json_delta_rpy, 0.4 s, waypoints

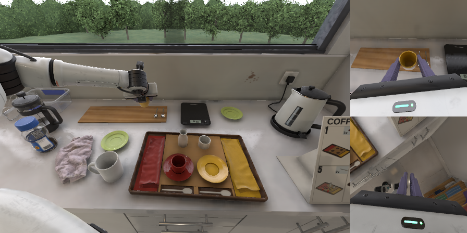R 326 -302 149, 14 -5 -99, -31 -95 0, 10. L 615 440 160, 58 43 -69, 60 -80 0, 57. Base. Head 26 39. Camera 147 37 528, 70 34 -63, 44 -90 0

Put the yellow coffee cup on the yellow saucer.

{"right": {"position": {"x": -0.3, "y": -0.1, "z": -0.4}}, "left": {"position": {"x": -54.4, "y": -135.3, "z": 9.9}, "rotation": {"roll": -0.1, "pitch": 0.3, "yaw": -6.3}, "grip": 0.41}}
